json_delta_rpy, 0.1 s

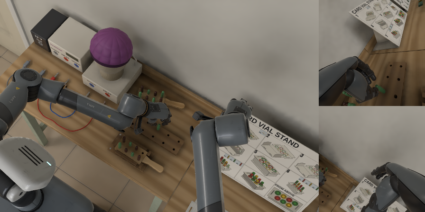R 520 -312 467, 0 0 -100, 100 0 0, 96, tips 17 -13 122, 29 106 123, 6 107 125, -18 107 121. L 559 -101 84, 3 -6 -100, -74 67 -6, 17, tips 17 -30 123, 25 -63 124, 6 -64 125, -13 -41 66. Camera 34 -280 1439, 39 14 -91, 53 -85 9

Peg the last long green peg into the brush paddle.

{"left": {"position": {"x": 0.1, "y": 0.0, "z": -0.6}}}
